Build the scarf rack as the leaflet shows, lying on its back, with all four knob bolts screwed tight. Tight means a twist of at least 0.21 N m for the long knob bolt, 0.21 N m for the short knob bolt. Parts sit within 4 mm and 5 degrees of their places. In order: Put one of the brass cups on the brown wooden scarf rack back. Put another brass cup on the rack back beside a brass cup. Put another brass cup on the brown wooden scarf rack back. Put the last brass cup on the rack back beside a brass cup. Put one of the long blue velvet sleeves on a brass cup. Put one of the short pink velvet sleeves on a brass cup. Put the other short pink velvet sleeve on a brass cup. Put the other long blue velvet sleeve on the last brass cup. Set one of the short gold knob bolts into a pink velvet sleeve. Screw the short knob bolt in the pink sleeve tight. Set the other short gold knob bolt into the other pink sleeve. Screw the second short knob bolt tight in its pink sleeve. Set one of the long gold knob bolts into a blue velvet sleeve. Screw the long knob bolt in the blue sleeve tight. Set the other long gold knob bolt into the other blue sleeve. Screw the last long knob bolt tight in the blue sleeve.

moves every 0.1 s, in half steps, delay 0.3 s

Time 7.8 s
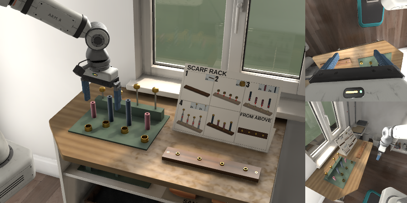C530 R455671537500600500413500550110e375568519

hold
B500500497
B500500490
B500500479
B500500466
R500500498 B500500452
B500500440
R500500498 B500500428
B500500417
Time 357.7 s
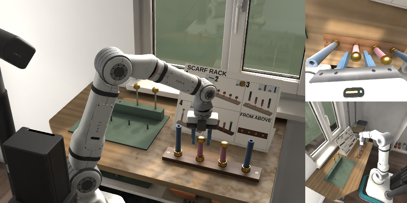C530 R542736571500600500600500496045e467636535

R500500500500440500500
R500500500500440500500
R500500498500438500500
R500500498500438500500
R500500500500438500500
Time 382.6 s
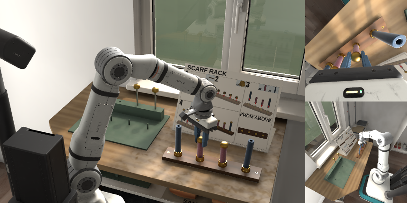C530 R542736571500600500442500581029e467636535

R500500500500508500500
R500500500500510500500
R500500500500510500500
R498500500500508500500
R498500500500510500500
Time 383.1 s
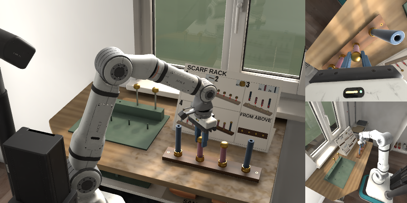C530 R542736571500600500449500586029e467636535

R500500500500516500500
R500500500500520500500
R500500500500522500500
R500500500500524500500
R500500500500524500500
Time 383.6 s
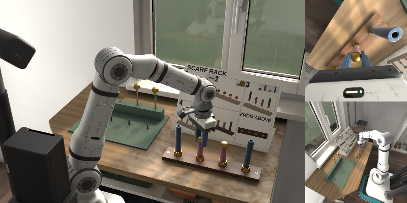C530 R542736571500600500458500591029e467636535

R500500500500522500500
R500500500500516500500
R500500500500512500500
R500500500500510500500
R500500500500508500500
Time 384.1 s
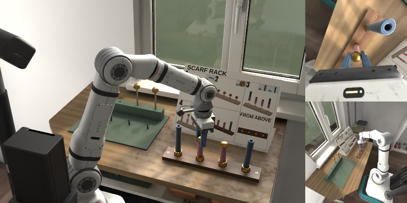C530 R542736571500600500476500597029e467636535

R500500500500508500500
R500500500500508500500
R500500500500508500500
R500500500500508500500
R500500500500512500500
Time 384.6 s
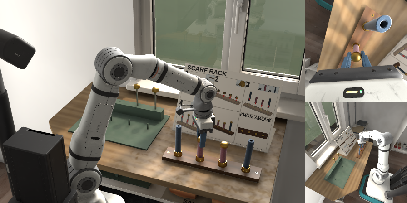C530 R542736571500600500482500598029e467636535

R500500500500516500500
R500500500500520500500
R500500500500520500500
R500500500500514500500
hold
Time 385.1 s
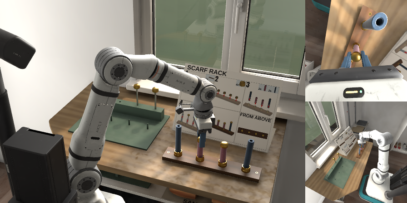C530 R542736571499600500493500600029e467636535

hold
R500498500500512500500
R500500500500540500500
R500500500500564500500
R500500500500574500500
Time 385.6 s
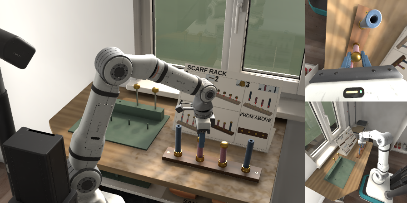C530 R542736571499600500501500600029e467636535

R500500500500576500500
R500500500500578500500
R500500500500576500500
R500500500500576500500
R500500500500576500500
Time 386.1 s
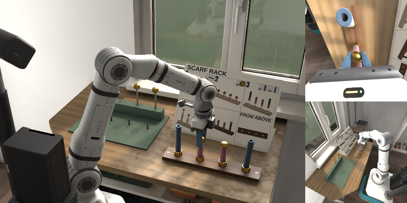C530 R542736571499600500557500582030e467636535

R500500500500578500500
R500500500500578500500
R500500500500576500500
R500500500500576500500
R500500498500576500500
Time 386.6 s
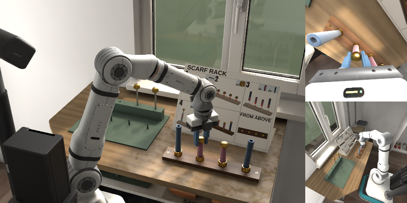C530 R542736571500600501596500527030e467636535

R500500498500578500500
R500500500500568500500
R500500500500540500500
hold
hold
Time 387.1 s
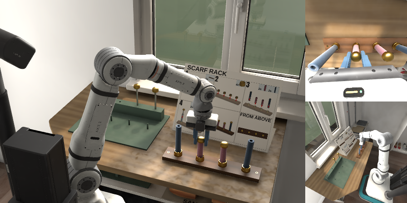C530 R542736570500600501591500459030e466636535

R500500500500500500516
hold
hold
hold
hold
hold
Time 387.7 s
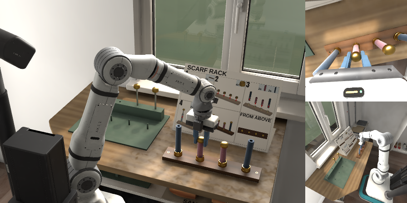C530 R542736571501600501586500449029e466636535

hold
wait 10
R500500500500492500500
R500500500500470500500
R500500500500448500500
R500498500500438500500
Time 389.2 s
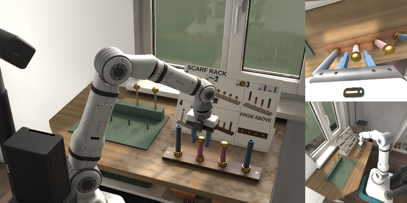C530 R542736571501600501587500451045e466636535

R500498500500438500500
R500500500500438500500
R500500500500438500500
R500500500500438500500
R500500500500440500500
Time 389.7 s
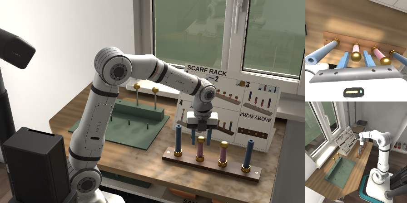C530 R542736571500600501600500503045e466636535

R500500500500440500500
R500500500500438500500
R498500500500438500500
R500500500500438500500
R500498500500438500500
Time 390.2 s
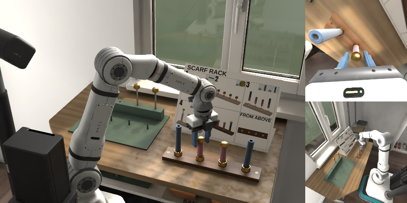C530 R542736571500600501582500557045e467636535

R500500500500438500500
R500500500500438500500
R500500500500438500500
R500500500500438500500
R500500500500438500500
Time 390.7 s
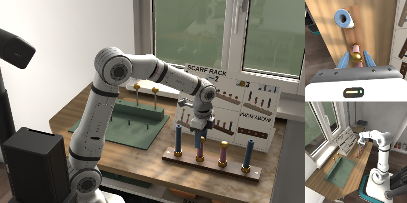C530 R541736571500600501542500591045e467636535

R500500500500438500500
R500498500500440500500
R500498498498440500500
R500500498498438500500
R500500500500438500500
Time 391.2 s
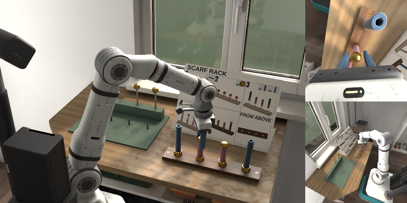C530 R541736571499600500480499598045e467636535

R500500500500438500500
R500500500500438500500
R500500502500438500500
R500500500500446500500
R500500500500470500500
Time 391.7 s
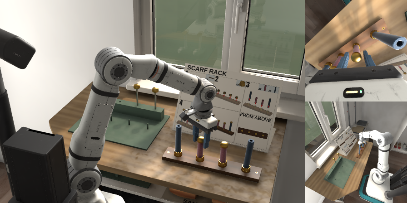C530 R541736571499600499429500571045e467636535

hold
hold
R500498500500500500500
hold
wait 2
R500500498500500500495
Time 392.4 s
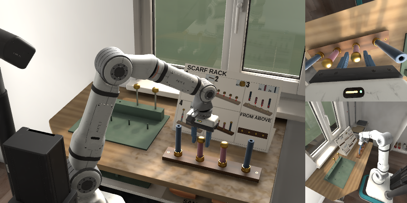C530 R541736571500600499414500551045e467636535

hold
R500500500500500500495
R500500500500500500495
R500500500500500500495
R500500500500500500495
R500500500500500500495
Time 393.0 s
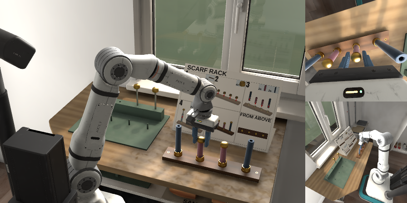C530 R541736571500600499414500551035e467636535

R500500500500500500495
hold
R500500500500500500495
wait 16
R500500500500510500500
R500500500500540500500
R500500500500568500500
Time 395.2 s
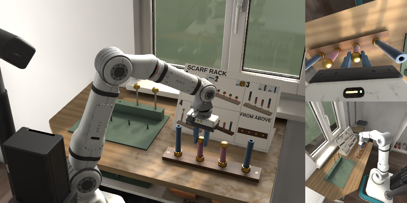C530 R541736571500600499414500551029e467636535

R500500500500574500500
R502500500500554500500
R502500500500536500500
R500498500500530500500
R500498498500528500500
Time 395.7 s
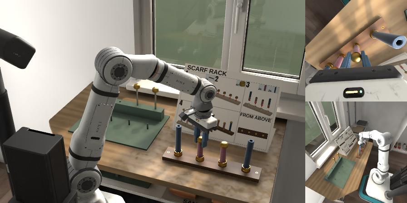C530 R541736571499600499444500583030e467636535

R500498500500526500500
R500500500500526500500
R500500500500528500500
R500500500500528500500
R500500500500492500500
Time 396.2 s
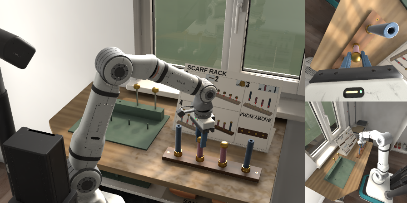C530 R541736571499600500470500595030e467636535

hold
hold
hold
hold
R500500500500500500516
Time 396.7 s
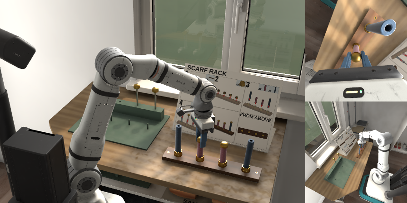C530 R541736571499600500472500596029e467636535

hold
hold
hold
hold
hold
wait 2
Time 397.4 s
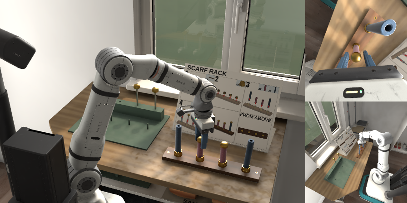C530 R541736571499600500472500596045e467636535

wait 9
R500500500500492500500
R500500500500470500500
R500500500500448500500
R500498500500438500500
R500498500500438500500
R500500498500438500500
R502500498500438500500
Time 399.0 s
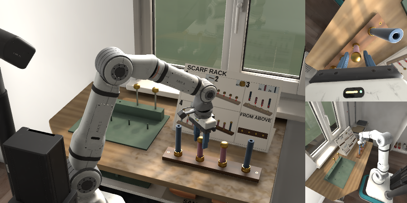C530 R541736571499600499442500582045e467636535

R502500500500438500500
R500500500500440500500
R500500500500446500500
R500500500500468500500
hold
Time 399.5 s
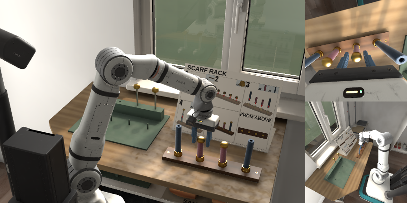C530 R542736571499600499407500537045e467636535

hold
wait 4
R500498500500500500495
hold
hold
R500500500500500500495
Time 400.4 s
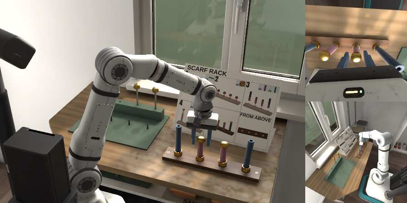C530 R542736571500600499403500524045e467636535

R500500500500500500495
R500500500500500500495
R500500500500500500495
R500500500500500500495
R500500500500500500495
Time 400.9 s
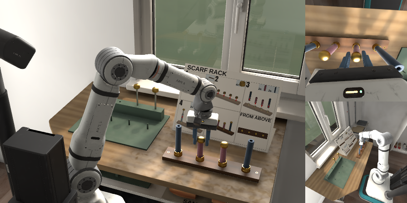C530 R542736571500600499403500524035e467636535

hold
R500500500500500500495
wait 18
R500500500500504500500
R500500500500512500500
R500500500500518500500
R500500500500522500500
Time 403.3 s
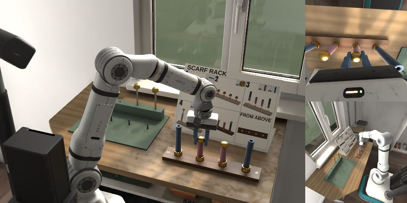C530 R541736571500600499403500524029e467636535

R500500500500524500500
R500500500500524500500
R500500500500522500500
R500500500500522500500
R500500500500522500500
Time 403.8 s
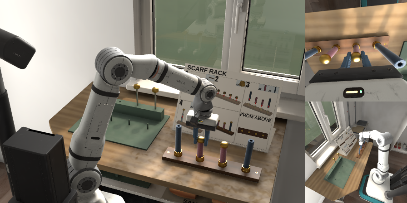C530 R541736571499600499407500538030e467636535

R500500500500522500500
R500500500500524500500
R500500500500524500500
R500500500500522500500
R500500500500516500500
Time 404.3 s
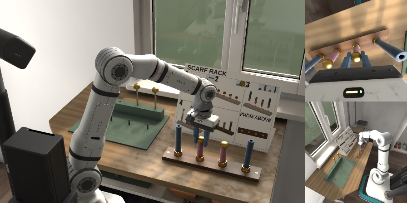C530 R541736571499600499418500557030e467636535

R500500500500510500500
R500500500500508500500
R500500500500508500500
R500500500500508500500
R500500500500508500500
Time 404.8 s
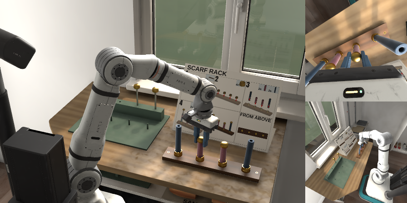C530 R541736571499600499427500569030e467636535

R500500500500508500500
R500500500500508500500
R500500500500510500500
R500500500500514500500
R500500500500520500500
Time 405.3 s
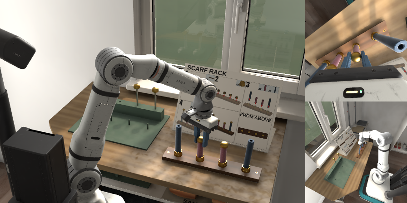C530 R542736571499600499432500574029e467636535

R500500500500522500500
R500500500500524500500
R500500500500524500500
R500500500500522500500
R500500500500516500500
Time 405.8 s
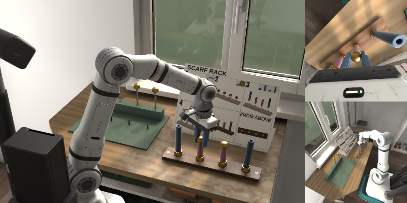C530 R542736571499600499444500583030e467636535

R500500500500510500500
R500500500500508500500
R500500500500508500500
R500500500500508500500
R500500500500508500500
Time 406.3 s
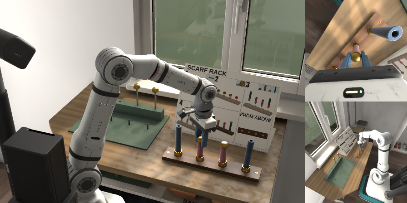C530 R542736571499600499457500590029e467636535

R500500500500508500500
R500500500500508500500
R500500500500506500500
hold
hold
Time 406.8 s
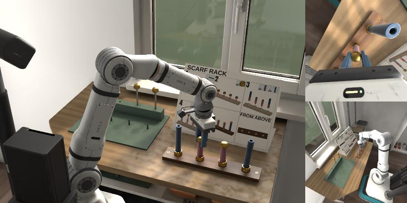C530 R542736571499600499463500593029e467636535

R500500500500502500516
hold
hold
hold
hold
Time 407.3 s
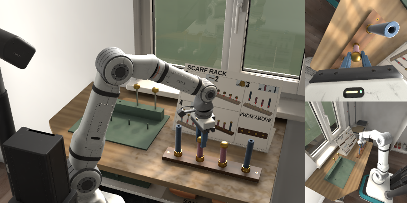C530 R542736571499600499465500594035e467636535

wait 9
R500498500500500498460
R500498500502500498460
R500500500502500498460
R500500498500500500461
hold
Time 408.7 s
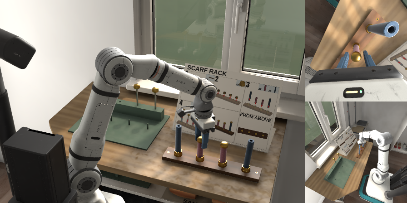C530 R542736571499600500465500594044e467636535

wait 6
R500500498500504500500
R500500498500508500500
R500500500500510500500
R500500500500512500500
R500500500500500500500
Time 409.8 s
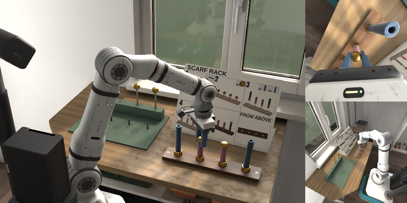C530 R542736571500600500466500594029e467636535

hold
hold
hold
hold
hold
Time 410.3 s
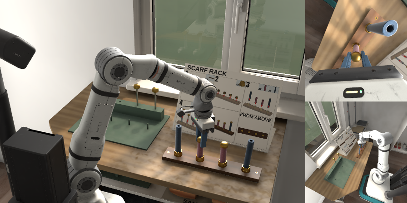C530 R542736571500600500469500595029e467636535

R500500500500500500500
hold
R500500500500502500500
hold
hold
hold
R500500500500502500520
hold
hold
hold
R500500500500500500500
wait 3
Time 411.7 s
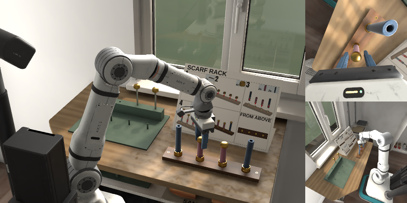C530 R542736571500600500469500595049e467636535

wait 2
R500480500500500500506
R500458502
R500432502
R498418502
R491418507500498500500
R483430517500496500500
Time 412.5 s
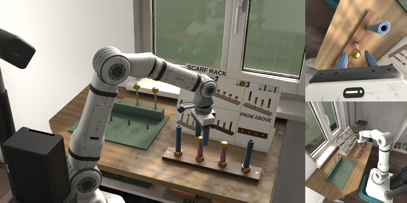C530 R542728571500600500469500595055e464635534

R467456535500488500500
R452478552500478500500
R443490564500474500500
R438492569500474500500
R436496571500476502500
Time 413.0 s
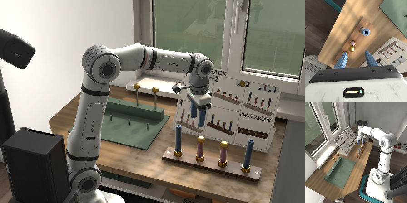C530 R535713578500600500461500592055e457633532

R436498569500476502500
R438498569500474500500
R438498569502474500500
R438498569502474502500
R440498567500474502500
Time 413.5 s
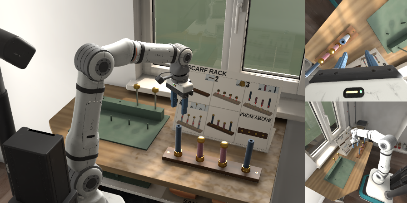C530 R520712595500600499442501582055e452632535

R440498569500474500500
R440498573502476500500
R438496571502476500500
R436496571500474502500
R438496571500474502500
